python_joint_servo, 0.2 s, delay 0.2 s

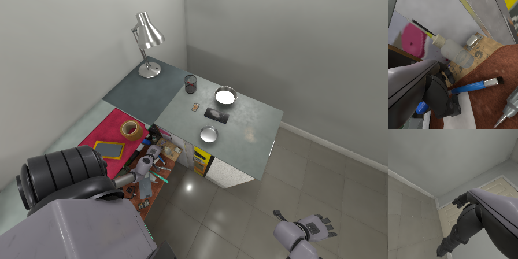R joints 0 15 100 150 50 -154, 534 -364 217, 26 -48 -83, 89 -21 40, 96, tips 15 -12 123, 26 105 124, 5 106 125, -16 106 122, -40 102 103. L joints -36 15 74 -67 -25 92, 176 434 4, -6 27 -96, -90 -44 -7, 15, tips 15 -26 108, 23 -67 109, 5 -43 74, -11 -40 66, -27 -37 59. Torso joints 575. Base. Camera 199 48 967, 28 34 -90, 78 -63 0
right.servo_j([-0.001, 0.260, 1.747, 2.616, 0.878, -2.689])
right.gripper.move(0.096)
right.move_thumb(0.015, -0.012, 0.123)
right.move_index(0.026, 0.105, 0.124)
right.move_middle(0.005, 0.106, 0.125)
right.move_ring(-0.016, 0.106, 0.122)
right.move_little(-0.040, 0.102, 0.103)
left.servo_j([-0.623, 0.256, 1.286, -1.164, -0.431, 1.608])
left.gripper.move(0.015)
left.move_thumb(0.015, -0.026, 0.108)
left.move_index(0.023, -0.067, 0.109)
left.move_middle(0.005, -0.043, 0.074)
left.move_ring(-0.011, -0.040, 0.066)
left.move_little(-0.027, -0.037, 0.059)
torso.move(0.575)
base.move(0.000, 0.000, 0.000)

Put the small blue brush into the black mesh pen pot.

right.servo_j([-0.001, 0.260, 1.747, 2.617, 0.878, -2.689])
left.servo_j([-0.615, 0.256, 1.269, -1.181, -0.424, 1.628])
left.move_thumb(0.015, -0.025, 0.108)
left.move_index(0.022, -0.066, 0.110)
